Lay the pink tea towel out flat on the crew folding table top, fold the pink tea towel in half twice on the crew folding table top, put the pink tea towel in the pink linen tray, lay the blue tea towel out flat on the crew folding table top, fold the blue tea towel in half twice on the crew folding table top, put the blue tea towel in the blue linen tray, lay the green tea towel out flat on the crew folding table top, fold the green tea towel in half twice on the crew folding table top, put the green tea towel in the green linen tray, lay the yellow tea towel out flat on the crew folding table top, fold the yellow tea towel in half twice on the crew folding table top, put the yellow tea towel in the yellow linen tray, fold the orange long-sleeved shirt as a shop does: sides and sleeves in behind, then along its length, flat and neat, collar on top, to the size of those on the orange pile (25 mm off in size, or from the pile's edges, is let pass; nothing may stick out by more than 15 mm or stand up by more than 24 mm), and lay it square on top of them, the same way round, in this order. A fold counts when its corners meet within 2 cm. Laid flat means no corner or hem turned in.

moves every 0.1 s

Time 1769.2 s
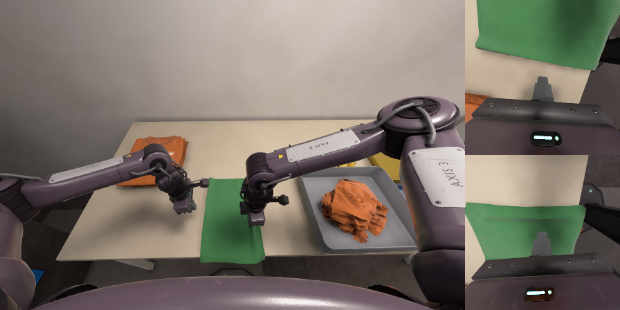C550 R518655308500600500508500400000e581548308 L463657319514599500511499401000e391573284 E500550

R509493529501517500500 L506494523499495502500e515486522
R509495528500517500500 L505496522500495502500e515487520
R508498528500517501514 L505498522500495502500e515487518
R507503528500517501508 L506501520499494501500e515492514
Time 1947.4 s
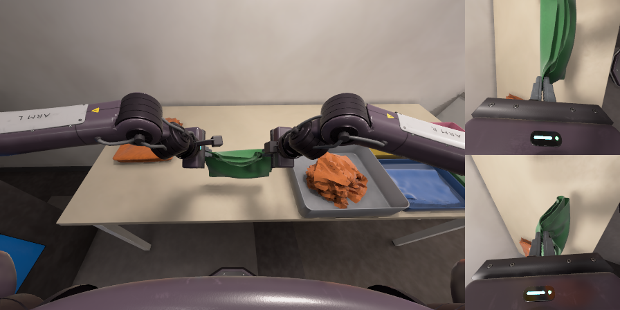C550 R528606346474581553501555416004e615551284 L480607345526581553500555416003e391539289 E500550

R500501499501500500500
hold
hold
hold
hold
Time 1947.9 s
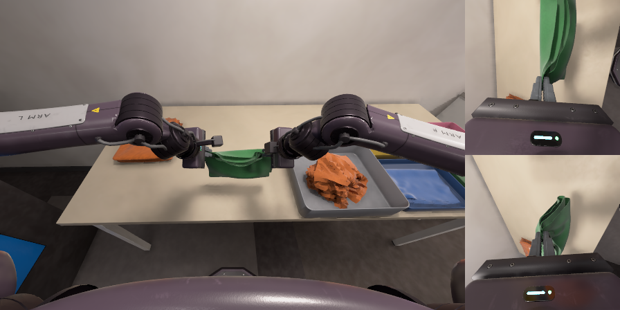C550 R528607346474581553501555417004e616551284 L480607345526581553500555416003e391539289 E500550

hold
R501500499
hold
hold
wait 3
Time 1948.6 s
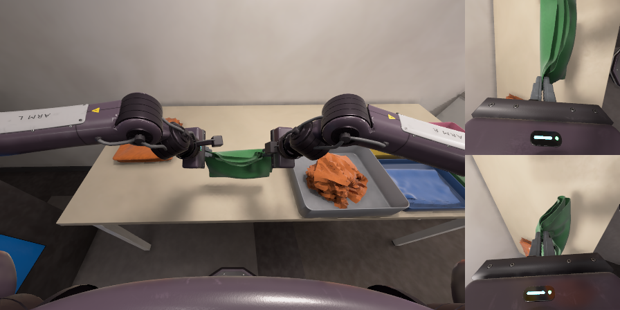C550 R528606346474581553501555417004e616551283 L480607345526581553500555416003e391539289 E500550

R500498499 L499498499e500493499
R500491499e499489502 L499491499e500486499
R500483498e499480502 L500483498e500480500
R500477498e499475502 L500476498e501476500
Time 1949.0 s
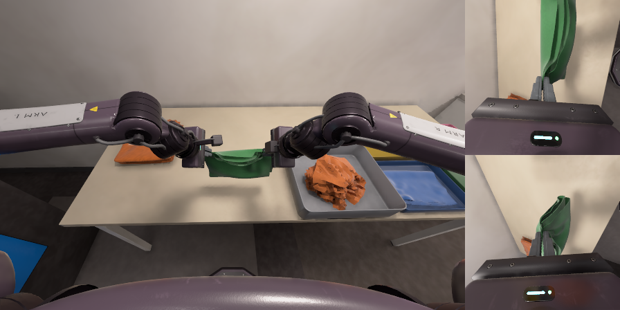C550 R528606345474581553501555417004e616550283 L480606345526581553500555416003e391538289 E500550

R500475499e498477502 L500475499e500477499
R500480499e498482502 L500481499e500482500
R500484499e499483502 L500484500e500483501
R500484499e499480501 L499483500e500480500
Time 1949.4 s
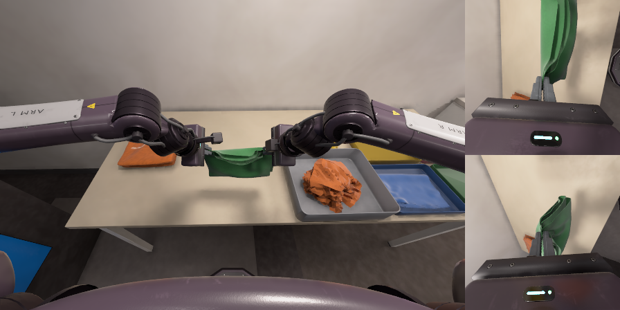C550 R528604346474581553501555417004e616550284 L480604345526581553500555416003e392538289 E500550

R500485499e499481501 L499484499e500481500
R500491499e499486501 L500491498e500486501
L500498498
hold
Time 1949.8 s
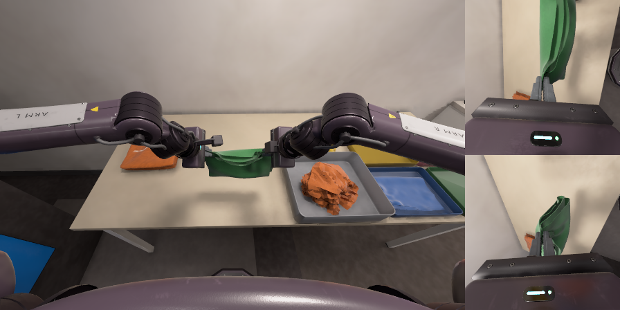C550 R528606346474581553501555417004e616550284 L480606345526581553500555416003e392538289 E500550

hold
hold
hold
R500500498
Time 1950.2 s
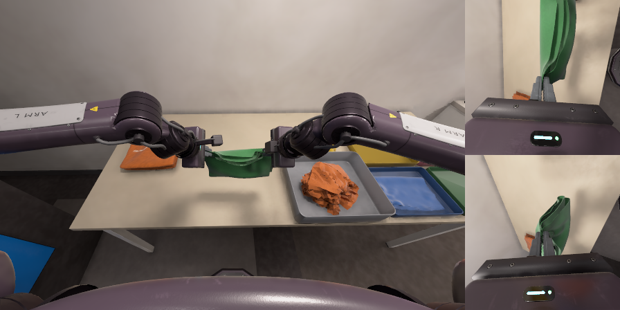C550 R528606346474581553501555417004e616550283 L480606345526581553500555416003e392538289 E500550

B500499500
B500496500
B500492500
B499488500
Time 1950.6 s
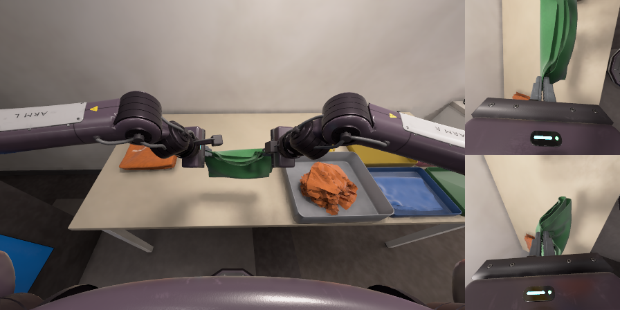C550 R528606346474581553501555417004e617550283 L480606345526581553500555416003e392538289 E500550

B499485500
B499482500
B500479499
B500475499
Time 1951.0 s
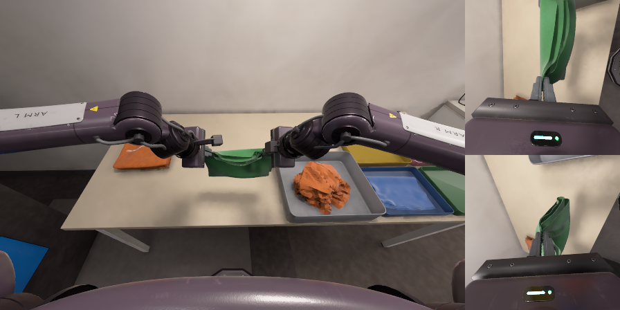C550 R528606346474581553501555417004e615550284 L480606345526581553500555416003e391538289 E500550

B499472500
B499470500
B499467500
B499463499
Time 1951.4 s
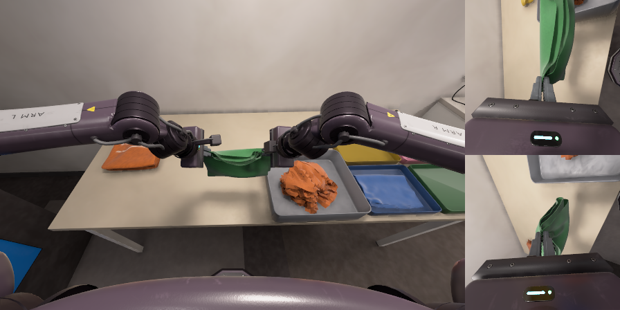C550 R525606346473580553500555417004e608549285 L478605345525581553499555416003e383538289 E500550

B498461500
B498459500
B499456499
B499452499
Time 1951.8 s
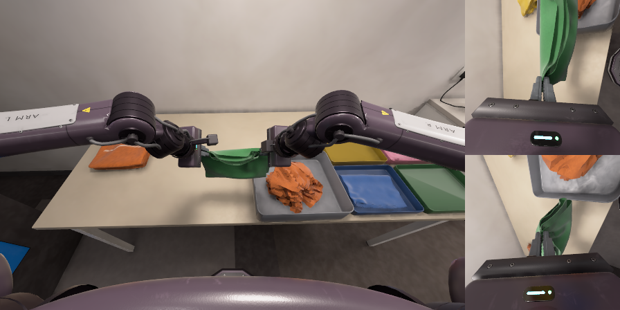C550 R525605346474581553501555417004e608549287 L477606345526581553500555416003e384538287 E500550

B498450499
B498447499
B498446499
B498444500
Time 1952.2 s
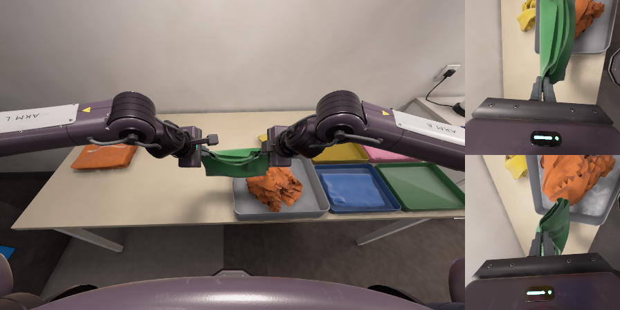C550 R525605346474580553501555417004e610549287 L477605345526581553500555416003e385538288 E500550

B498443500
B499441499
B498439499
B498437499
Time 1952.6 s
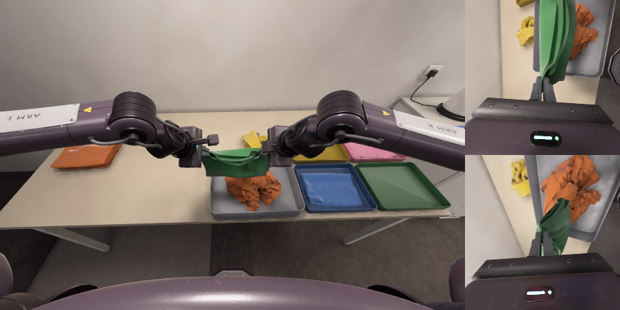C550 R526605346474581553501555417004e610549286 L478606345526581553500555416003e385538287 E500550

L502499499501500500500 B498437499
B498435499
B497433499
B498432499
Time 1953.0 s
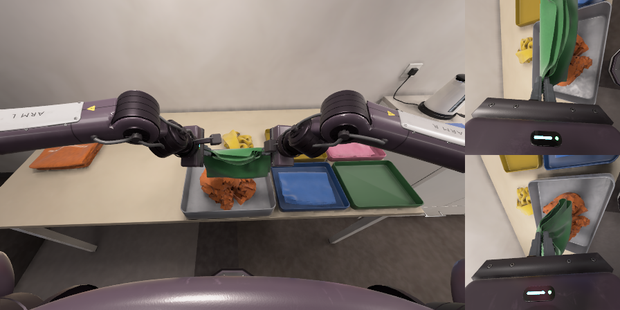C550 R525605346473580553500555417004e606548285 L478605346525581553499555417003e382537289 E500550

B498433499
B498433500
B498433500
L501500498 B498432499
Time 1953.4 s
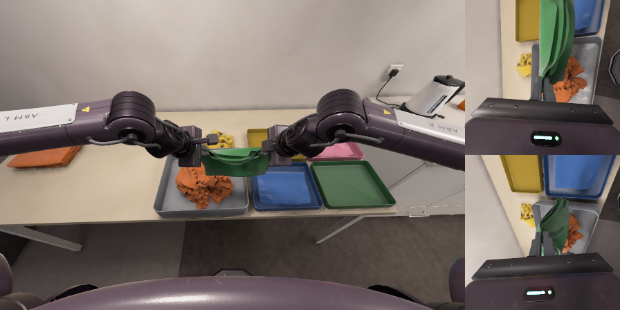C550 R525605346474581553501555417004e608548287 L478605346526580553500555417003e383537288 E500550

B497432498
B497432498
B498432499
B499434500
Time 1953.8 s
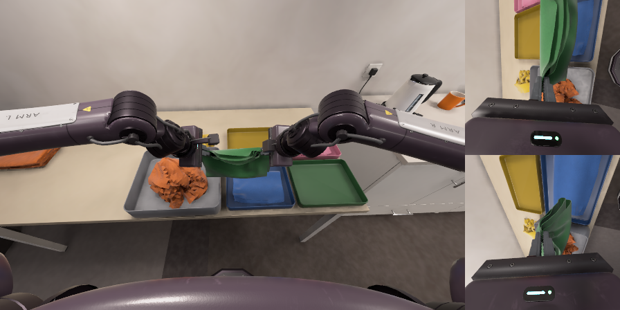C550 R526605346474581553501555417004e612548285 L478605345526581553500555417003e388537287 E500550

B498435500
B497436499
B498436499
B498436499
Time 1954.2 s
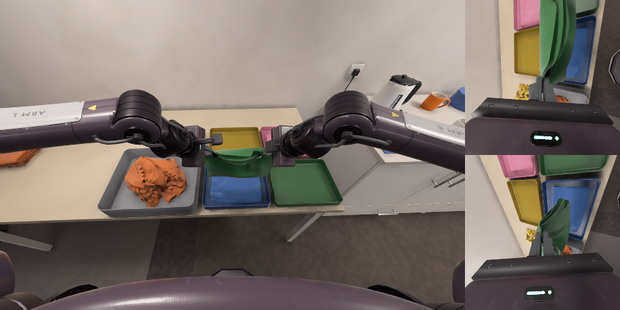C550 R528605346474580553501555417004e616548283 L480605345526581553500555417003e391536289 E500550

B498438499
B498440499
B498442499
B498444500
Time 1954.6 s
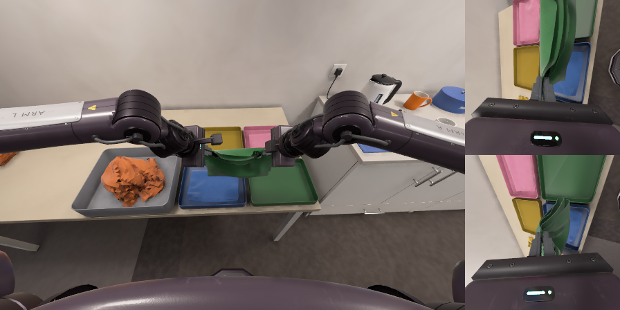C550 R528605346474581553501555417004e616548283 L480605345526581553500555417003e391536289 E500550

B498446500
B498448499
B499449499
B499452499
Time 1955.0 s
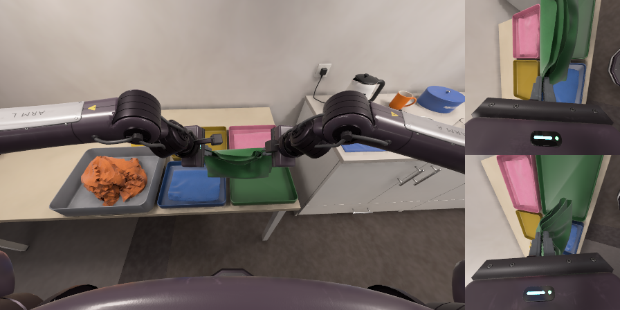C550 R528605346474580553501555417004e615548284 L480605345526581553500555417003e391536289 E500550

B499455499
B498458499
B498460500
B499463500
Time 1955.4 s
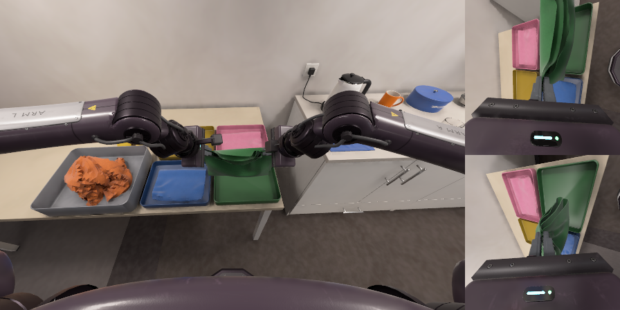C550 R528605346474581553501555417004e613548283 L480605345526581553500555417003e389536289 E500550

B499466500
B499469499
B499472499
B499475500
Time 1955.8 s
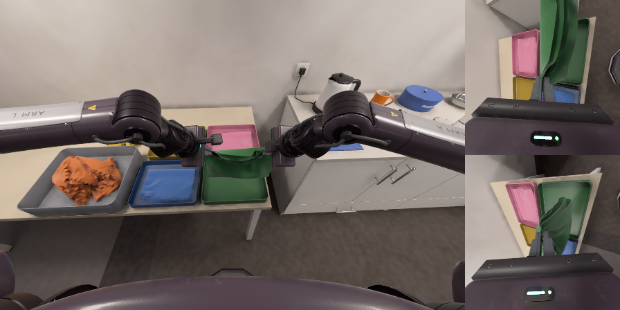C550 R528605346474581553501555417004e614548283 L480605345526581553500555417003e390536289 E500550

B499479500
B500482500
B500485500
B500488500
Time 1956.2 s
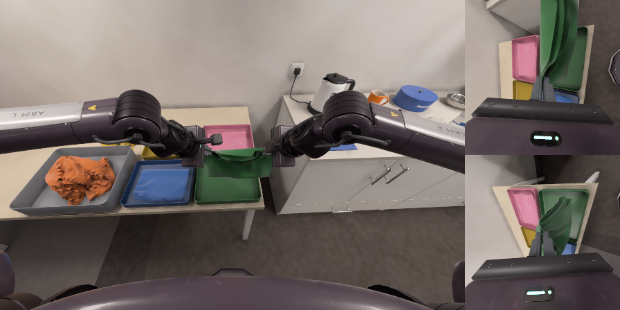C550 R528605346474581553501555417004e615548284 L480605345526581553500555417003e391536289 E500550

B499491500
B500495500
hold
hold
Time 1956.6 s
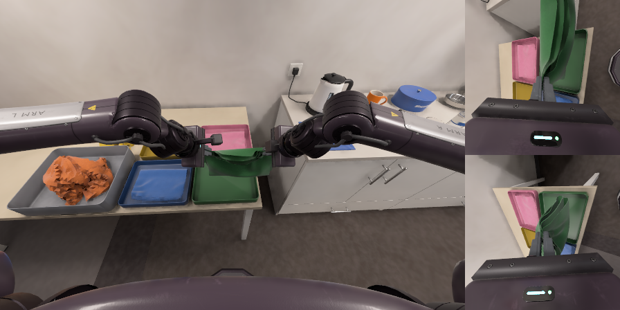C550 R528605346474580553501555417004e615548284 L480605345526581553500555417003e391536289 E500550

hold
hold
hold
hold
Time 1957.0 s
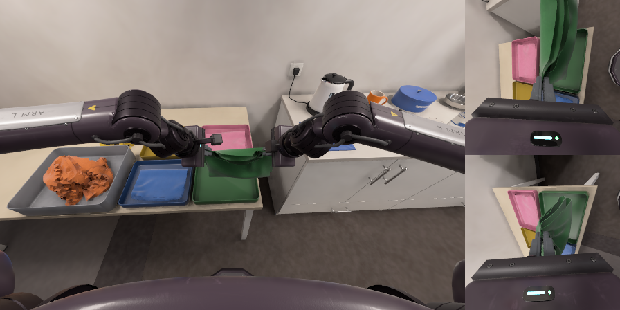C550 R528605346474581553501555417004e616548283 L480605345526581553500555417003e392536289 E500550

hold
hold
hold
hold
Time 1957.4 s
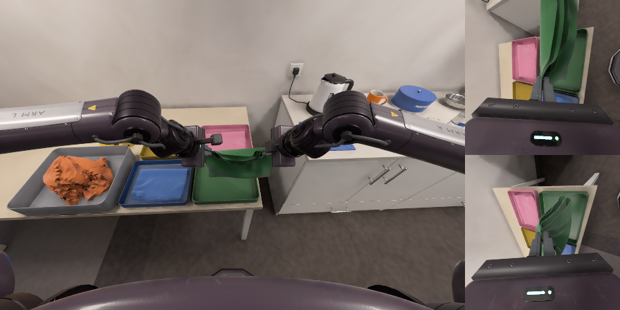C550 R528605346474581553501555417004e616548283 L480605345526581553500555417003e391536289 E500550

hold
hold
hold
hold
hold
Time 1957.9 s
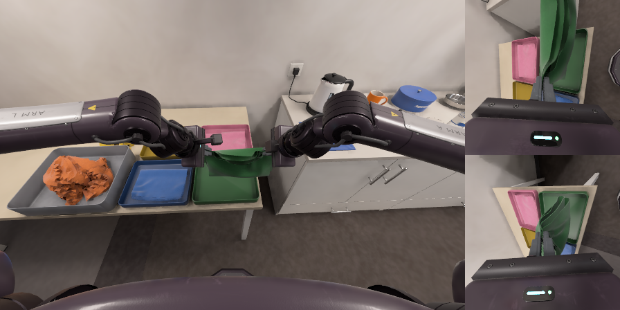C550 R528605346474581553501555417004e616548283 L480605345526581553500555417003e391536289 E500550

hold
hold
hold
R498501502 L498501501
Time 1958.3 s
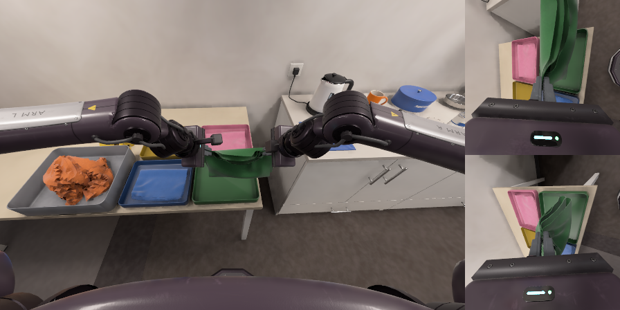C550 R528605346474581553501555417004e616548283 L480605345526581553500555417003e391536289 E500550

R495504506 L495504505501499500500
R490509513501500500500 L489509512501498500500
R486514520502501501500 L484513518502497499500
R483516525502501501500 L482516522502497499500
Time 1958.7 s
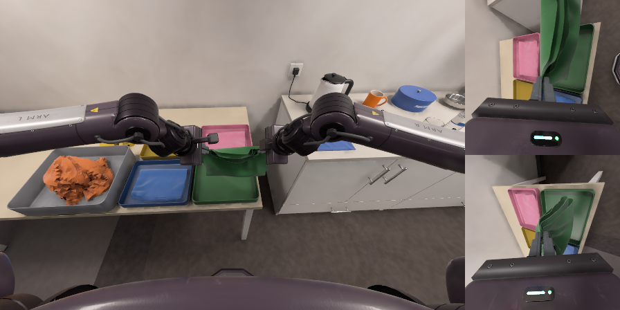C550 R524609352474580554500556417004e612550288 L476609351525580555502556417003e389539288 E500550

R482517526502500501500 L481517524502497499500
R482517525503500501500 L481517524503497499500
R482517524 L482517522503496499500
R485518521504501500500 L486518521504497500500e501508502
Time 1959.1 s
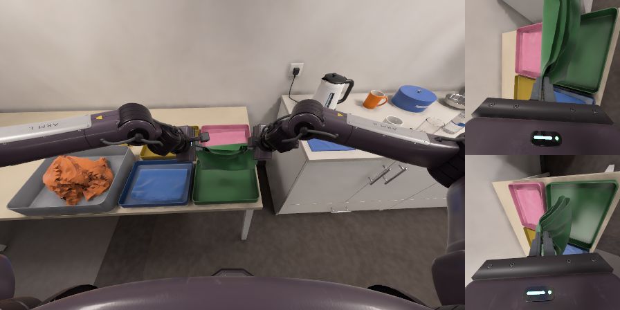C550 R517616362473578556500558419004e604555295 L469616360524578558506558419003e387544285 E500550

R489519520505501500500e486509510 L489520520505497501500e504508505
R494522518507501499500e489510506 L494522518506498502500e507511507
R498525517508501498500e492512504 L498524515507498502500e508513509
R501526516508501498500 L500525514508499502500
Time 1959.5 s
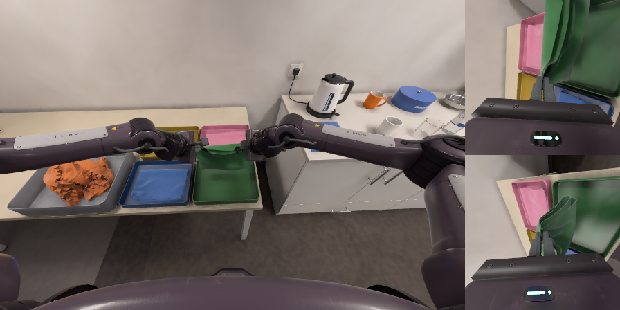C550 R512628372475574563500565424004e599560298 L465628370519573565508565425003e389549288 E500550

R501525515508501498500 L500525514508499503500
R500524513508501498500 L499524513507499504500
R501523510507500497500 L499524510506500504500
R501521507505499496500 L499522507505501504500
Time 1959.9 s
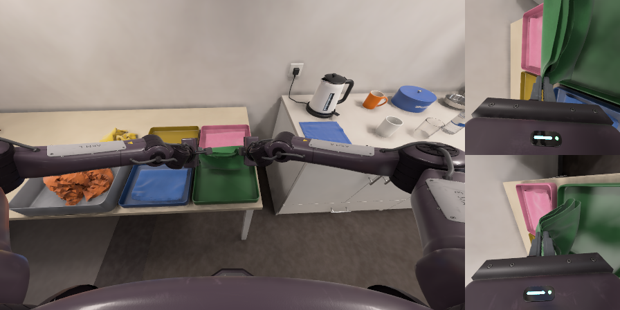C550 R512637377478568570501572430004e596566299 L464637376515568572505572431003e393555291 E500550

R501520504504499496500 L501519503504502504500
R501520501503498496500 L501519501502502505500e512506510
R501519499502497495500e490503505 L502518499501503505500
R501517496500496494500 L502517496499505506500
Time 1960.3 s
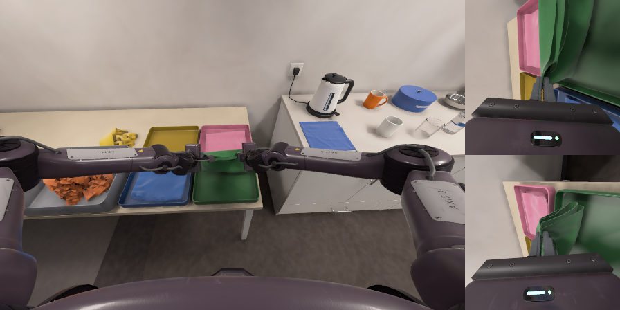C550 R512648379480566572509575434004e592568300 L464647377513566574497575434003e397558295 E500550

R501515493498494493500 L501516493497506507500
R501514490496494492500 L501515491496506507500
R501512490496494493500 L501513490496506507500
R501508493497495495500 L501509492497504505500
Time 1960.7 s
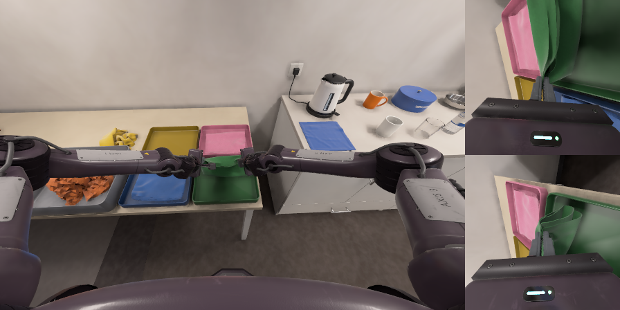C550 R512654376481571568523570433004e590568301 L465655374513571569483570431003e400559296 E500550

R501505496499497497500 L500505495498503503500
hold
R500500498500500499500
hold
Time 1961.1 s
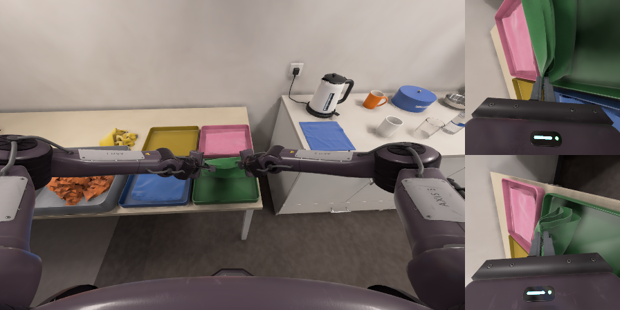C550 R512656375482573566527569432004e589568302 L465656373513573568480569430003e400559297 E500550

hold
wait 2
R501498499 L501499498
R501497499 L502498498
hold
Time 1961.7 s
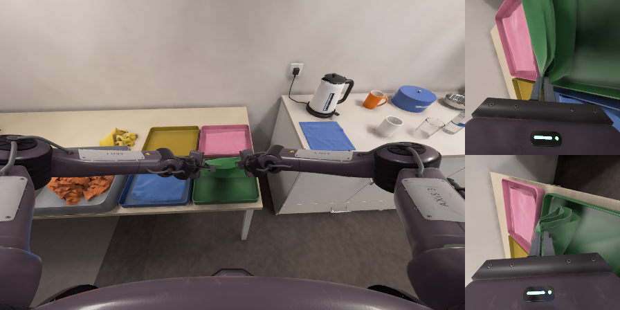C550 R512655375482573566527568432004e589568302 L465656373513573568480569430003e400559297 E500550

L501498499
R501499499
hold
hold
hold
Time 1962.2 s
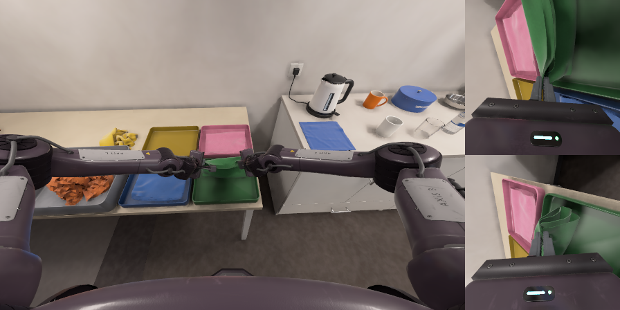C550 R513655375482573566527568432004e589568302 L465656373513573568480569430003e400559297 E500550

R500501497499499499500 L500500497499501501500
R500503494498498499500 L501503493498502502500
R501507489496496497500 L501506489496503503500
R502510484494495495500 L501510484494505504500
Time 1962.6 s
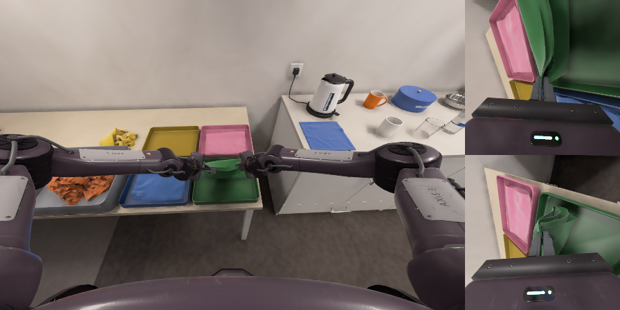C550 R513657373482575563531565431004e590568302 L465657371512575565476566428003e400559297 E500550

R501511481493494495500 L501511482492506504500
R501512480492493495500 L500512480492506504500
R502513480491493495500 L500513480491507505500e506498505
R502514481490493495500e491498505 L500514479490507505500e508498506
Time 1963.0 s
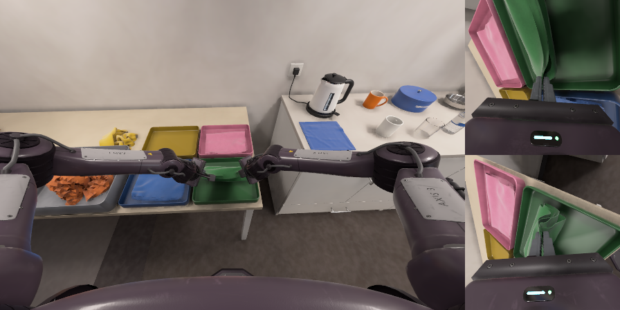C550 R513663364482585550543553427004e589568302 L465664362513584552464553423003e401558298 E500550

R501513481489493495500 L501513481488507504500e509499506
R500512481488493495500 L502514481487508504500e511501507
R500513480486493495500 L501514481486508503500e512501508
R500513482486493497500 L501512482486507502500
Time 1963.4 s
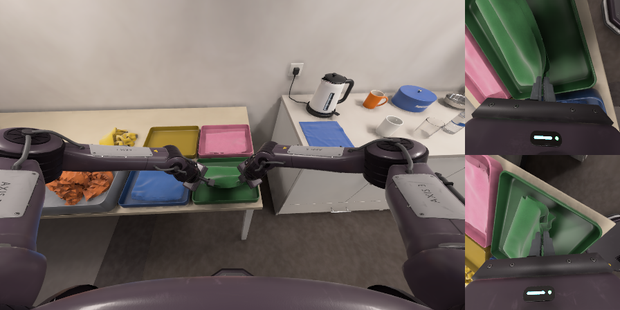C550 R513669356484594531555535424004e585567304 L466670354514593533453535419003e405557300 E500550

R501510486487494500500 L501509486487505498500
R501508488487496504500 L501508489488503495500
R501507491487498508500 L500507491488502491500
R502506493488499511500 L501506492488501488500
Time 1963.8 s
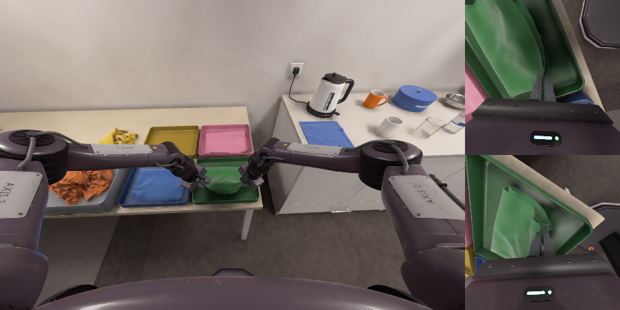C550 R513673352475596512557524421004e583569304 L466673350525596514452525416003e405559300 E500550

R502505494488500511500 L501506493489501488500
R501505493487500511500 L501505493489500488500
R500505494488500511500 L500504494489500488500
R500504494490500510500 L499503494490500489500
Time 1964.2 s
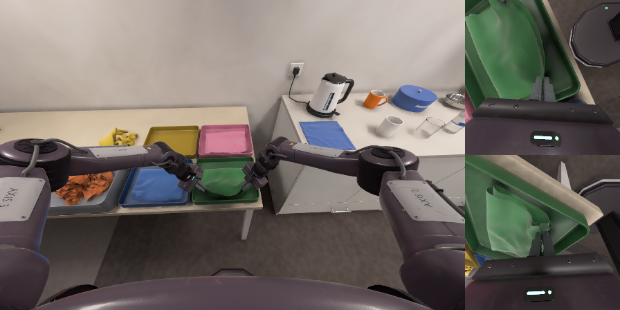C550 R514676350459591495553519417004e584573303 L466676347542591499456519412003e404563299 E500550

R500502495493500507500 L500502495493500492500
R501501497495500504500 L501501498496500495500
hold
hold
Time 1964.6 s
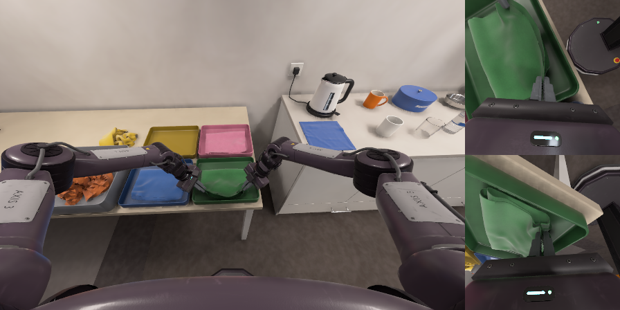C550 R514676349454588489552516416004e582575303 L466676347548588494457517412003e405566298 E500550

R500499498500500500500
hold
L500500498
hold
hold
L500500498
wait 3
R501499498 L500499498500501501500
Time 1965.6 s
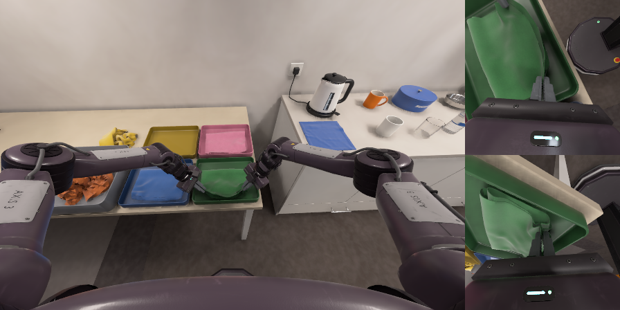C550 R514676349454588489552516416004e582575303 L466677346548588494457517412003e405566298 E500550

R502499497501499499500 L500499497501501502500
R502500495502497498500 L501499496502502504500
R502500493503496498500 L502500495502504506500
R503500492503496497500 L502500494502505507500
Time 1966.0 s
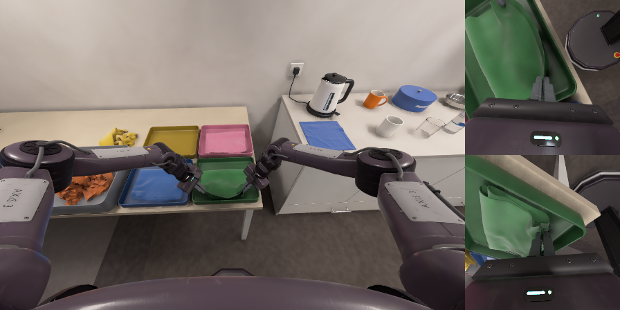C550 R514676347456589490555518419004e584574302 L466677345542590494453517414003e406565299 E500550

R504500492503496496500 L502500494502505508500
R502501493503496495500 L501501495503504508500
R502502495504496494500 L501502495503504508500
R501503497504496493500 L501503496503504509500
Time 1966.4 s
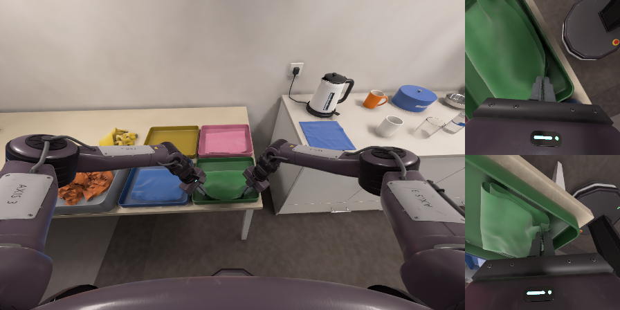C550 R515677345463593492561518423004e584573303 L467678343531595496445514418003e408563301 E500550

R501504498504496492500 L500503498503504509500
R501504498504496491500 L500504498503503509500e518497509
R501504498504497491500 L500505498502503509500
R501504499503497492500 L499506498502503509500
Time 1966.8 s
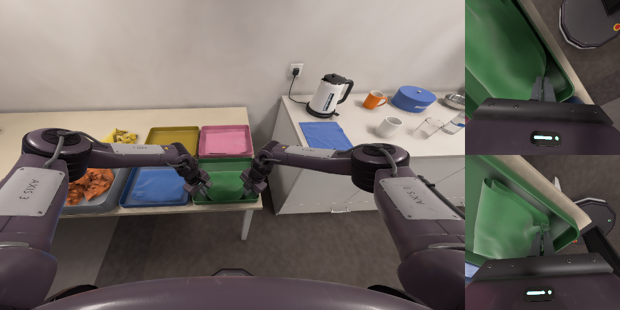C550 R515680345475597496567514427004e579572305 L467680343518598499439510421003e414562305 E500550

R501504499503497493500 L499506498502503509500
R501503499502498495500 L499505498502502506500
R501502499501499497500 L498504499501501504500
hold
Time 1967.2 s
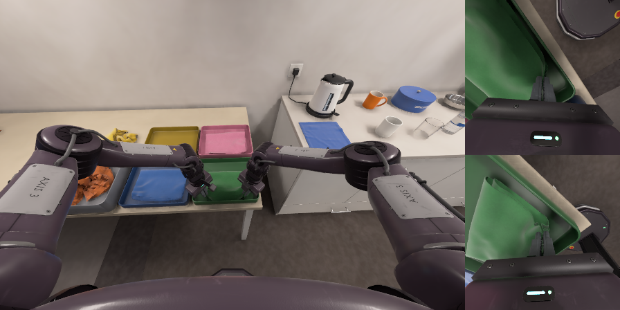C550 R515681345482598499570512430004e576572306 L467681343510599501436507423003e418562306 E500550

hold
hold
R501500498 L498501498
R501500498500500500515 L498501498500500500515
R502500498500500500505 L498501498500500500505
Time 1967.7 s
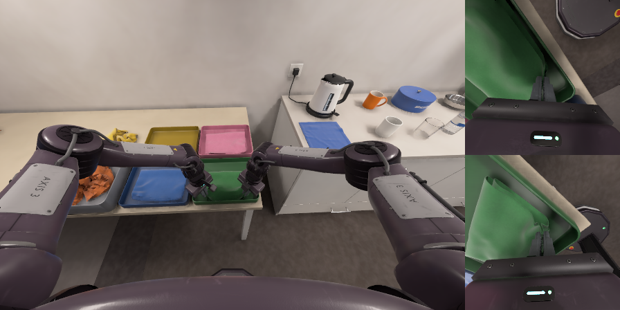C550 R515681345482598499571512430004e577572306 L467681343509600501436507424003e418561306 E500550

hold
hold
hold
hold
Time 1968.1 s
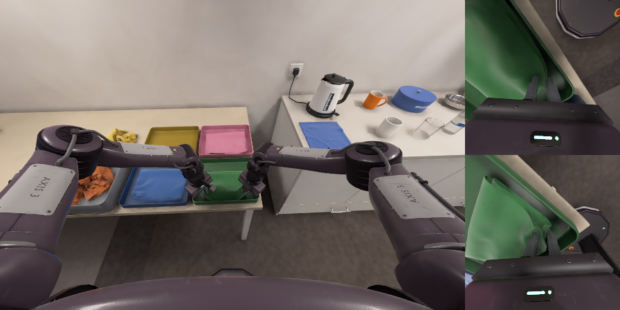C550 R516681344483598499571512430012e577572305 L467682343509600501436507424010e418562306 E500550

hold
hold
R500500498500500500507 L500499499500500500507
hold
R501500499 L500500498
